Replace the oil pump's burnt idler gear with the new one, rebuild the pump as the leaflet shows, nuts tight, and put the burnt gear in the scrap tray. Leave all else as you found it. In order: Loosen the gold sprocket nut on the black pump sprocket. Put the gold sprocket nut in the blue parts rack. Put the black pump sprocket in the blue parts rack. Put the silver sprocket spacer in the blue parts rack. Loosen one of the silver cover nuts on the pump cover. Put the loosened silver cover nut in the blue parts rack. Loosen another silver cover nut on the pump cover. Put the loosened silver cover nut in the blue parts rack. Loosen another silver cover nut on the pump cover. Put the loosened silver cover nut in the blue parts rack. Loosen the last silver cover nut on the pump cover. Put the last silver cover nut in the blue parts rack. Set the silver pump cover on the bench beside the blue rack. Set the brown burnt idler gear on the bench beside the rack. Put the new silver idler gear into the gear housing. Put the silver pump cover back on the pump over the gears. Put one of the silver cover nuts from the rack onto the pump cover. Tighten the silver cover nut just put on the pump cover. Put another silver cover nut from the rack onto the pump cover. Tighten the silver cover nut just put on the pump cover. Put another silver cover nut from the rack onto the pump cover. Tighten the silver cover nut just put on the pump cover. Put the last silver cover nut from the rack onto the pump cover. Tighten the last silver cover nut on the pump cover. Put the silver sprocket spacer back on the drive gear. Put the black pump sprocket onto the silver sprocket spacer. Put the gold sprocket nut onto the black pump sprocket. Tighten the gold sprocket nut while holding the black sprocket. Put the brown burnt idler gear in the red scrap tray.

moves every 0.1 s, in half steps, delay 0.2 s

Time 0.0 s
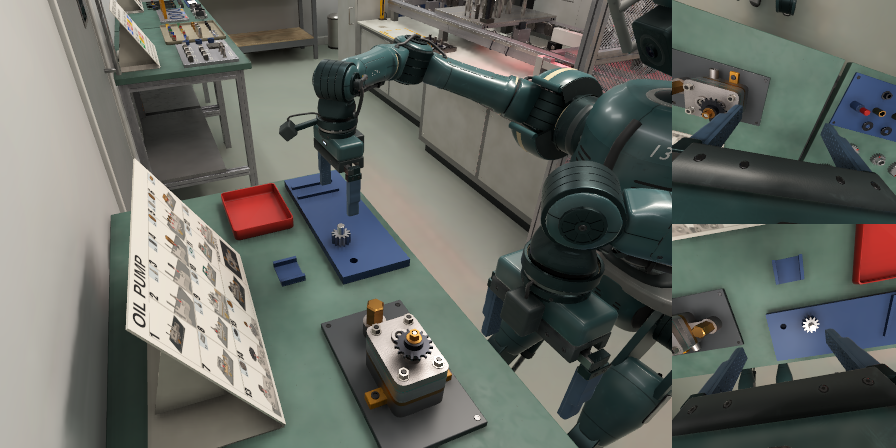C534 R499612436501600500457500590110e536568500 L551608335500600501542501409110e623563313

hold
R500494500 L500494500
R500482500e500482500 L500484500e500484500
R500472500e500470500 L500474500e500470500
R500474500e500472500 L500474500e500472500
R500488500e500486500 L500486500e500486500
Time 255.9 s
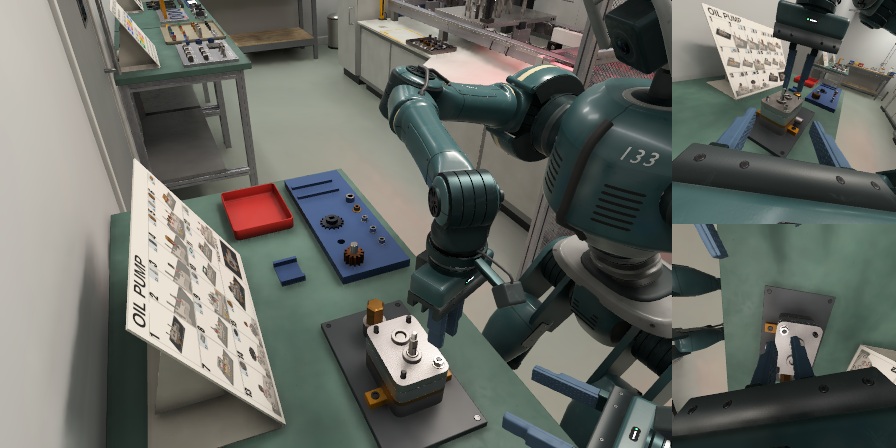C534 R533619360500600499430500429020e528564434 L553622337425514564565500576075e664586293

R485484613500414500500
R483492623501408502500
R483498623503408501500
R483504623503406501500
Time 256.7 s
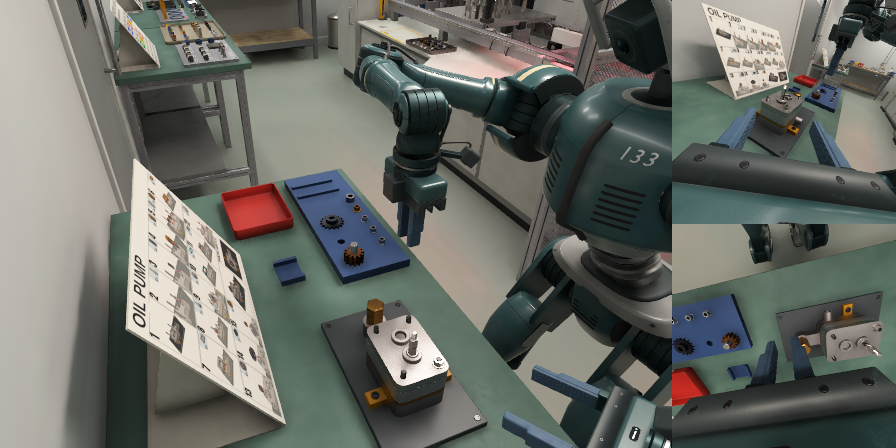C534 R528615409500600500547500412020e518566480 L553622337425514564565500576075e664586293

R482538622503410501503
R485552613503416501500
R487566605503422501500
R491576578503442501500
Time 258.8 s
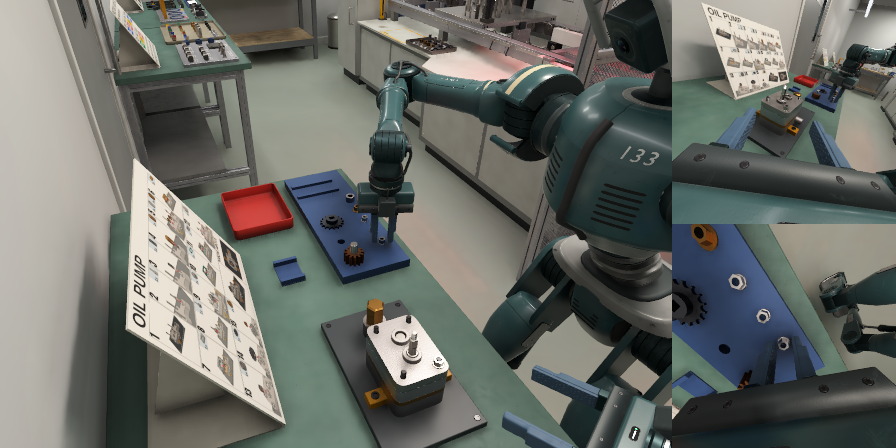C534 R523649451500600500600500503023e536588524 L553622337425514564565500576075e663586293

hold
R500500500500498500483
R500500500e498494496
Re498492496
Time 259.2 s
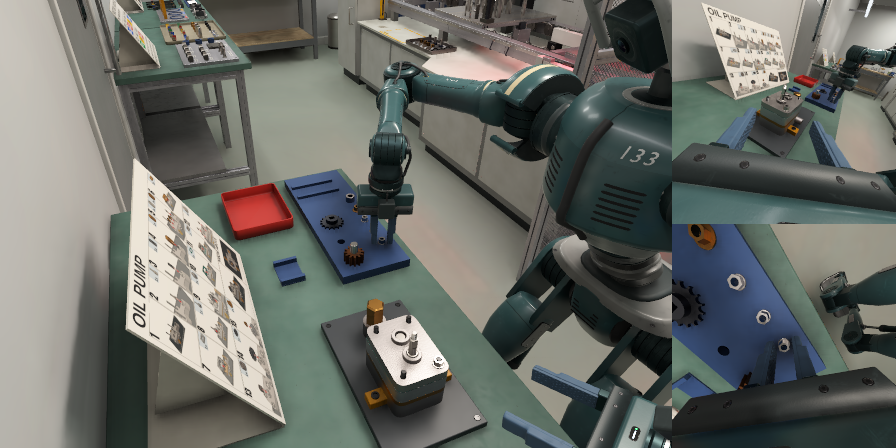C534 R523650451500600500600500503023e536588524 L553622337425514564565500576075e663586293

hold
hold
hold
R500476500
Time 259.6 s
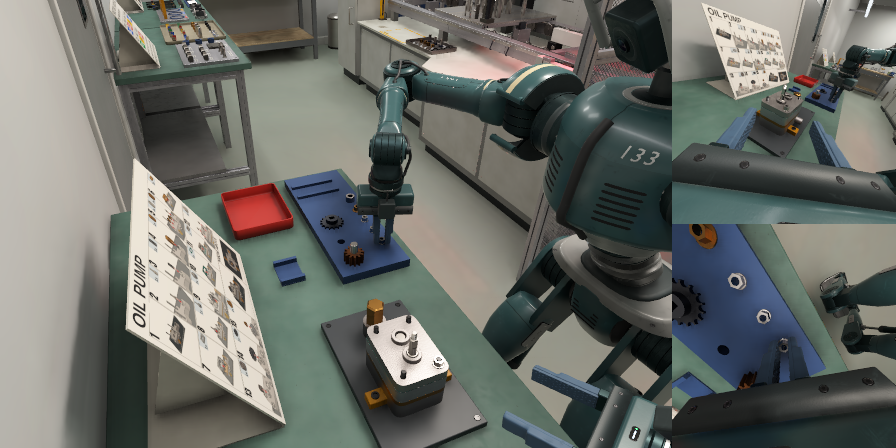C534 R523650451500600500600500504012e536587524 L553622337425514564565500576075e663586293

R500450496500496500500
R498424476500480500500
R496408455500458500500
R492414427502432499500
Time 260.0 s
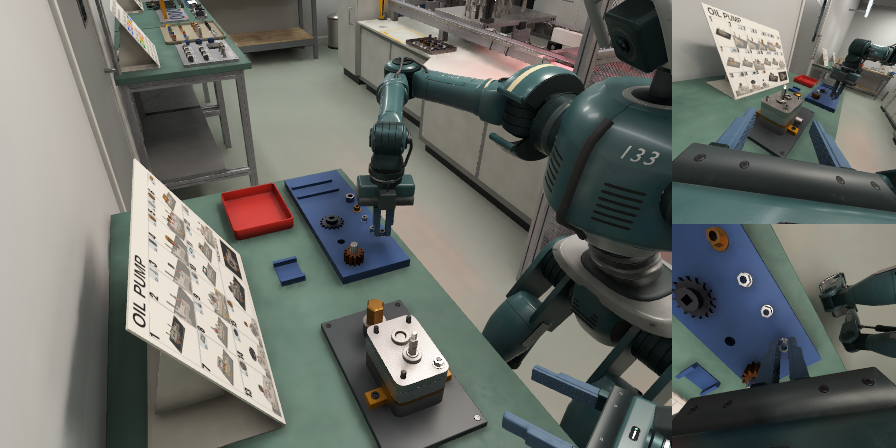C534 R523643451500600500600500507012e536585524 L553622337425514564565500576075e663586292

R490430407502412499500
R488448395500402500500e445470396
R487466393500400500500e455474397
R488478390500396500500
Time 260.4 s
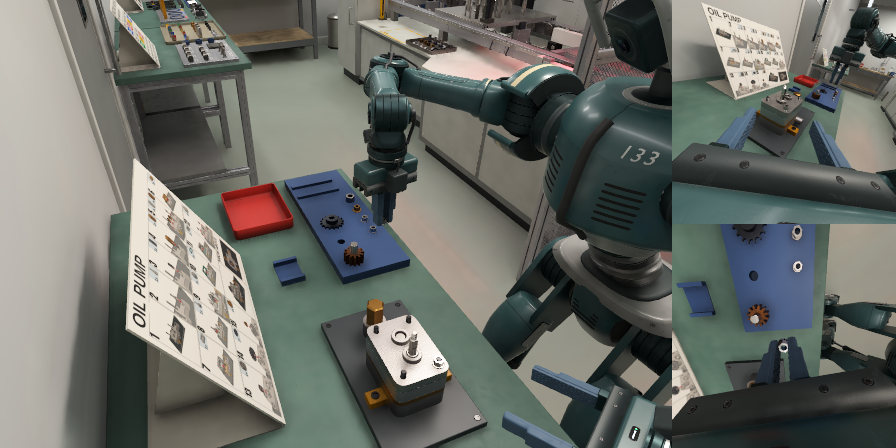C534 R520625434500600501580500559012e526579510 L553622337425514564565500576075e663586293

R488486390500396500500
R487492393498396501500
R487498393498396501500
R486504391498394501500
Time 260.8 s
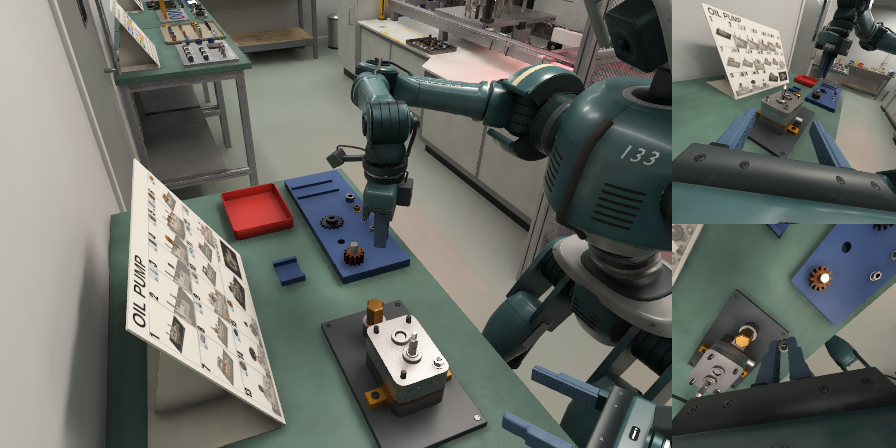C534 R517620409500600501514499599012e517576486 L553622337425514564565500576075e663586293

R487508393498396501500
R487514402498406501500
R488522415498418501500
R492530443498444501500
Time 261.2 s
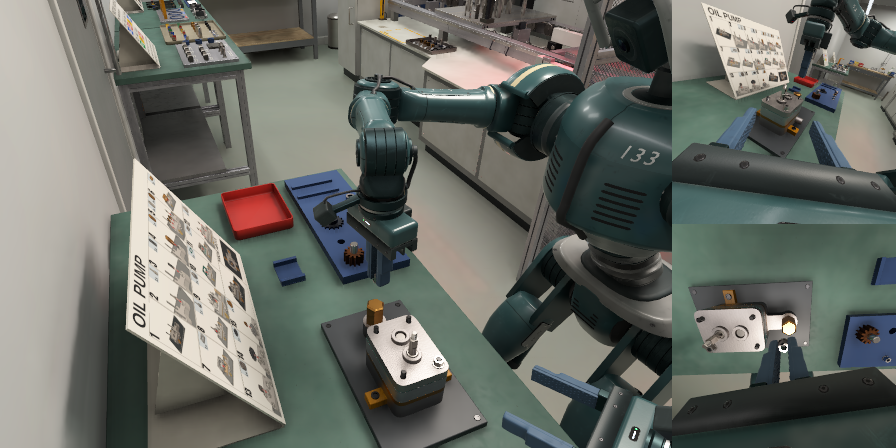C534 R514621386501600500439500579012e516577462 L553622337425514564565500576075e663586292

R494530472499470503500
R495524491
R499518498500498500500
R500510500
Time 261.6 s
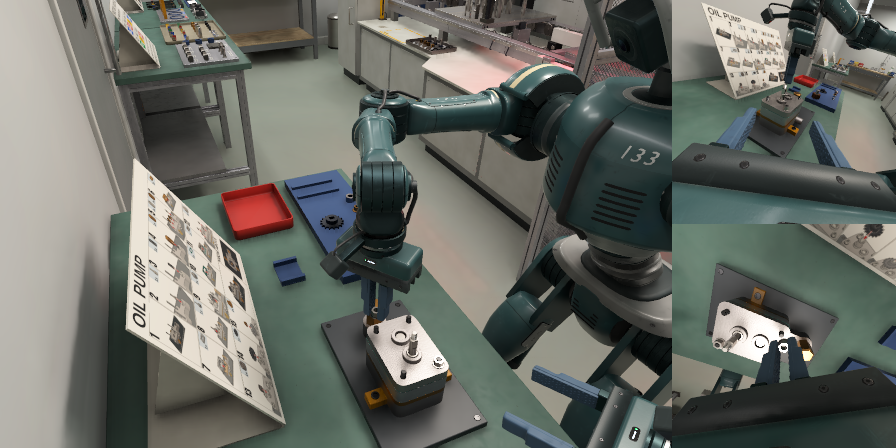C534 R513626375500600500414500552012e519579449 L553622337425514564565500576075e663586292

R500506500
hold
hold
hold
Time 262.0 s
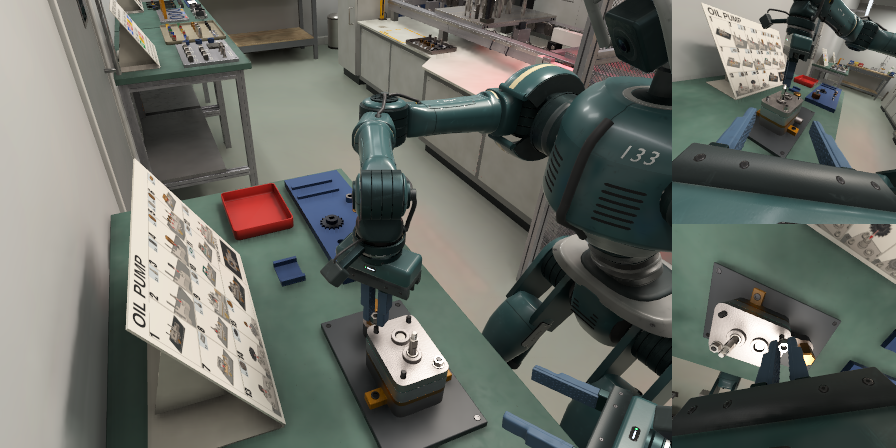C534 R513628375500600500414500552012e519580449 L553622337425514564565500576075e663586293

R498506501
R496512502
R498514501
R500514500
R500512500
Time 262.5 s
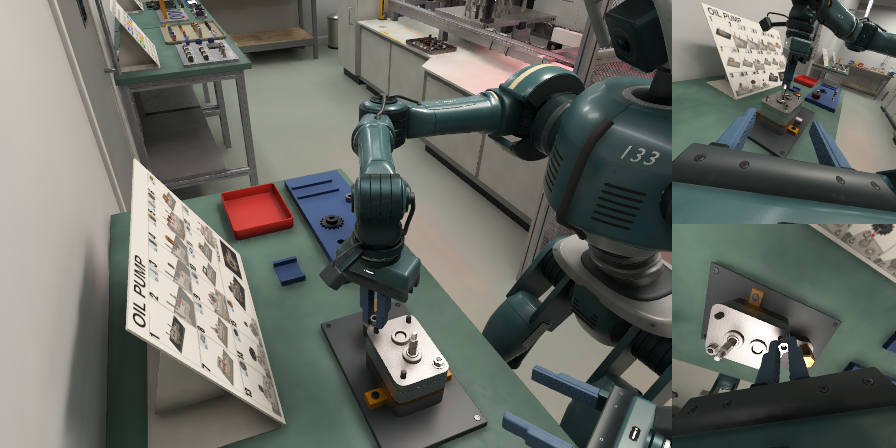C534 R512630375500600500414500552012e519581449 L553622337425514564565500576075e663586293

R500514500
R500514500500500500500
hold
hold
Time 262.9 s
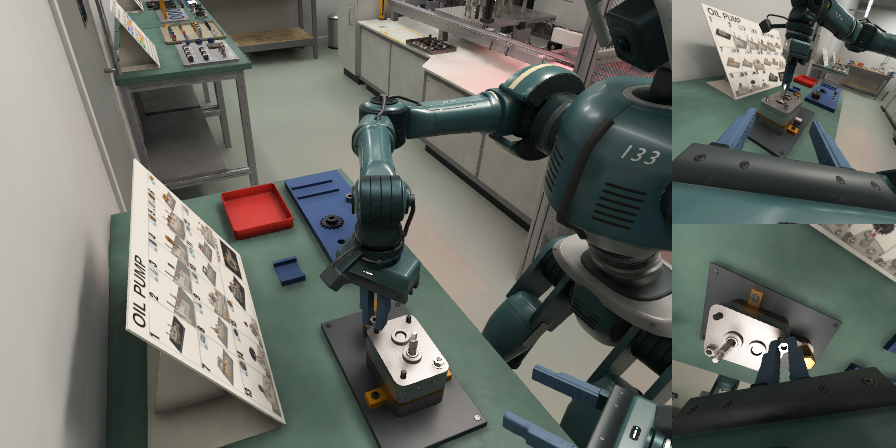C534 R512630375500600499414500552012e519582449 L554622337425514564565500576075e663586292

R500504500
R500496500
R500490500
R502488499
R500492500
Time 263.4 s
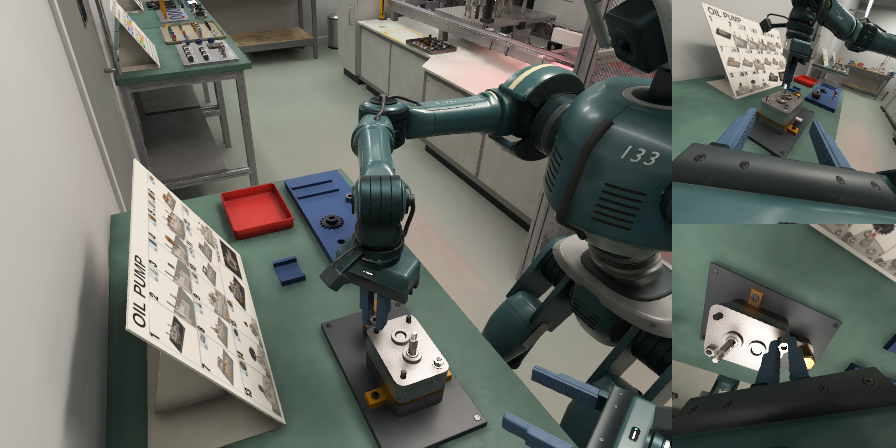C534 R512630375500600500414500552012e519582449 L553623337425514564565500576075e663586292

R499494498
hold
hold
hold
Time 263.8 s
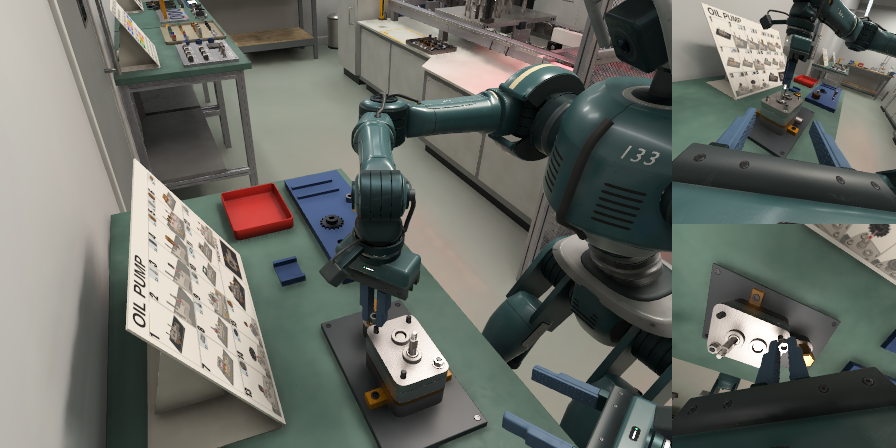C534 R512628375500600500414500552012e519581449 L553622337425514564565500576075e663586293

R501506502
R501514502
R501516502
R500514500
R500512500
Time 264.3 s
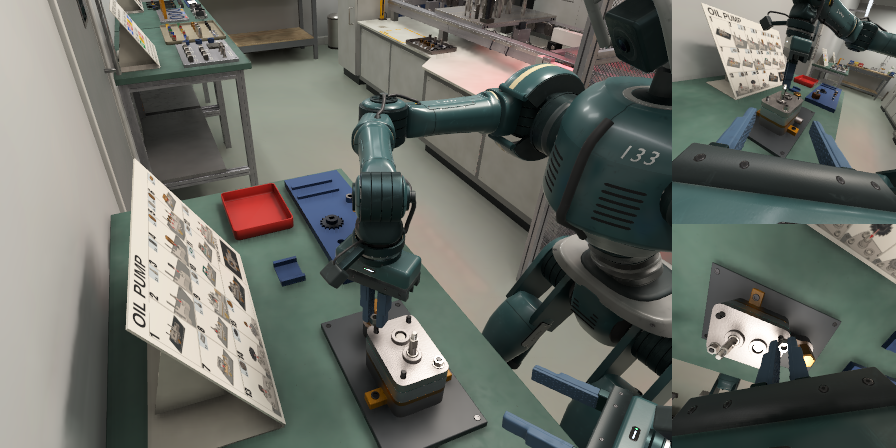C534 R512630375500600500414500552012e519581449 L553622337425514564565500576075e663586293

R500514500
hold
hold
R500510500
R500506500
